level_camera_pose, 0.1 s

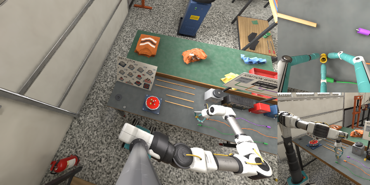R 589 1087 175, 0 100 0, 85 0 -52, 26, tips 0 -19 200, 17 10 200, -18 10 200. Base. Camera 1116, -1 93 38, 100 1 0
R647772294500600500585500448026t500500500i500500500m500500500 B500500500

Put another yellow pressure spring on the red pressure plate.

R647772294500600500585500448019t500504500i496497500m504497500
